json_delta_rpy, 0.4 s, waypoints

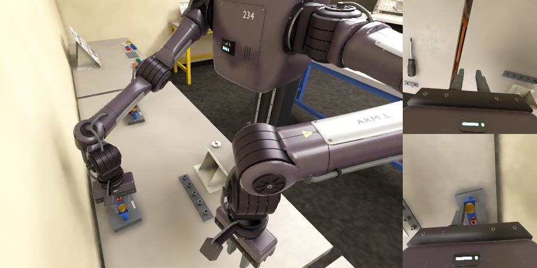R 565 -19 85, -1 0 -100, 96 -28 -1, 24. L 430 344 211, 0 0 -100, 0 -100 0, 28. Base. Camera 630 475 699, -49 -63 -60, -79 61 0

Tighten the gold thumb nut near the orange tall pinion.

{"right": {"position": {"x": 0.5, "y": -0.7, "z": 0.2}, "rotation": {"roll": -0.2, "pitch": -0.1, "yaw": -15.2}, "grip": 0.00}, "left": {"position": {"x": -0.1, "y": 0.1, "z": 0.0}, "rotation": {"roll": -0.2, "pitch": -0.2, "yaw": 0.0}}, "base": {"forward": 0.1, "left": 0.4, "turn_left": 0.0}}
